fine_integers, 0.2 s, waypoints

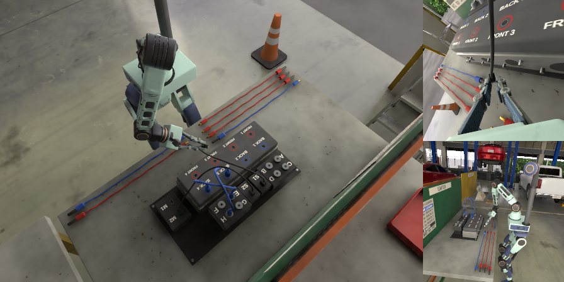R 376 -39 74, 39 65 -65, 55 -73 -41, 14. Base. Camera 881 -370 1161, -39 31 -87, 63 78 -1
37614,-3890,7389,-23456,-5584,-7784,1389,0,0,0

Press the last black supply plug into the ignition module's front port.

37229,-6152,9881,-24367,-5092,-7407,689,-16,9,1
